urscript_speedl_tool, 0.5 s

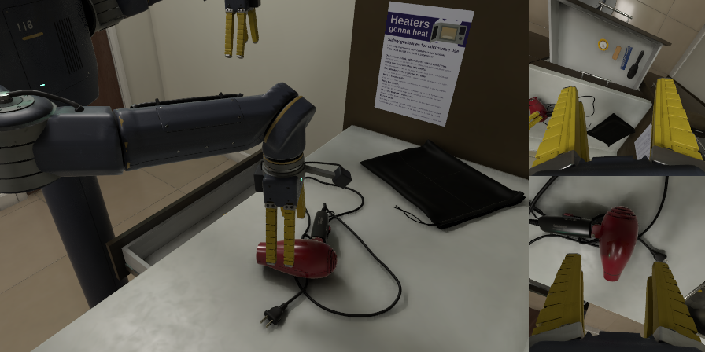R 32 498 540, 5 100 -1, -22 0 -97, 102. L -63 310 1053, 0 100 0, 24 0 97, 110. Camera 1486, -1 56 83, 100 2 0

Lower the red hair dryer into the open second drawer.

speedl(in_tool([-0.006, 0.001, 0.074, -0.01, 0.03, -0.04]), a=5) # right
rq_move(23) # right
speedl(in_tool([0.000, 0.000, 0.000, 0.00, 0.00, 0.00]), a=5) # left
rq_move(0) # left
